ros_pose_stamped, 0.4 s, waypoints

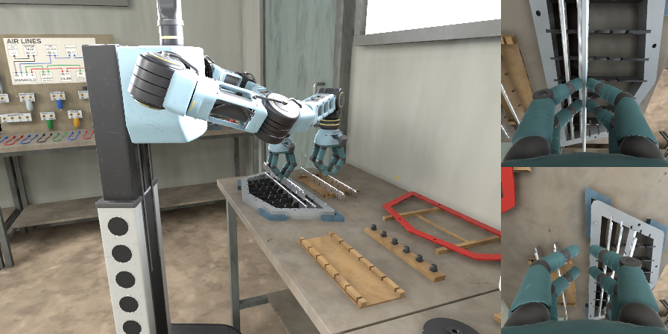R 490 105 129, 0 0 -100, -94 -34 0, 13, tips 19 -15 131, 19 14 131, -19 14 131, -19 -14 131. L 352 212 83, 1 0 -100, -94 -34 -1, 1, tips 18 9 131, 19 -9 131, -19 -9 131, -19 9 131. Base. Camera 289 -970 467, -4 96 -29, 100 3 -2
right_pose: {position: {x: 0.4903, y: 0.1052, z: 0.1292}, orientation: {x: -0.819, y: 0.573, z: 0.000, w: 0.001}}
right_gripper: {position: 0.0127}
right_thumb: {thumb_x: 0.0188, thumb_y: -0.0146, thumb_z: 0.1310}
right_index: {index_x: 0.0186, index_y: 0.0143, index_z: 0.1310}
right_middle: {middle_x: -0.0186, middle_y: 0.0142, middle_z: 0.1311}
right_ring: {ring_x: -0.0186, ring_y: -0.0143, ring_z: 0.1309}
left_pose: {position: {x: 0.3515, y: 0.2121, z: 0.0828}, orientation: {x: -0.818, y: 0.575, z: -0.002, w: 0.004}}
left_gripper: {position: 0.0014}
left_thumb: {thumb_x: 0.0185, thumb_y: 0.0085, thumb_z: 0.1307}
left_index: {index_x: 0.0186, index_y: -0.0091, index_z: 0.1308}
left_middle: {middle_x: -0.0186, middle_y: -0.0090, middle_z: 0.1311}
left_ring: {ring_x: -0.0186, ring_y: 0.0087, ring_z: 0.1305}
base: {forward: 0.0000, left: 0.0000, turn_left: 0.000}

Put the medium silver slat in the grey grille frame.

right_pose: {position: {x: 0.4904, y: 0.1055, z: 0.1291}, orientation: {x: -0.819, y: 0.573, z: 0.000, w: 0.002}}
right_gripper: {position: 0.0124}
right_thumb: {thumb_x: 0.0188, thumb_y: -0.0138, thumb_z: 0.1312}
right_index: {index_x: 0.0186, index_y: 0.0138, index_z: 0.1313}
right_middle: {middle_x: -0.0186, middle_y: 0.0143, middle_z: 0.1311}
right_ring: {ring_x: -0.0186, ring_y: -0.0139, ring_z: 0.1309}
left_pose: {position: {x: 0.3365, y: 0.2044, z: 0.0701}, orientation: {x: -0.818, y: 0.575, z: 0.001, w: 0.000}}
left_gripper: {position: 0.0000}
left_thumb: {thumb_x: 0.0185, thumb_y: -0.0131, thumb_z: 0.1186}
left_index: {index_x: 0.0186, index_y: 0.0213, index_z: 0.1112}
left_middle: {middle_x: -0.0186, middle_y: 0.0229, middle_z: 0.1105}
left_ring: {ring_x: -0.0186, ring_y: -0.0213, ring_z: 0.1112}
